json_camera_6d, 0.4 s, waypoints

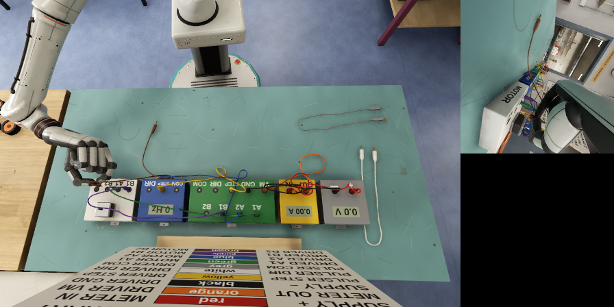R -391 95 687, 25 97 -3, 97 -25 2, 0, tips 25 54 155, 26 78 157, 9 64 89, -14 61 80, -31 59 72. Base. Camera 774, -5 -32 -95
{"arm": {"position": [-0.391, 0.095, 0.687], "rotation": [-0.013, 0.039, 0.999, 0.969, -0.247, 0.022], "gripper": 0.000, "thumb": [0.025, 0.054, 0.155], "index": [0.026, 0.078, 0.157], "middle": [0.009, 0.064, 0.089], "ring": [-0.014, 0.061, 0.080], "little": [-0.031, 0.059, 0.072]}, "base": [0.000, 0.000, 0.000]}

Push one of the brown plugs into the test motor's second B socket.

{"arm": {"position": [-0.388, 0.101, 0.694], "rotation": [-0.010, 0.047, 0.999, 0.969, -0.248, 0.022], "gripper": 0.000, "thumb": [0.026, 0.061, 0.152], "index": [0.027, 0.072, 0.154], "middle": [0.009, 0.064, 0.089], "ring": [-0.014, 0.061, 0.079], "little": [-0.031, 0.059, 0.073]}, "base": [0.000, 0.000, 0.000]}
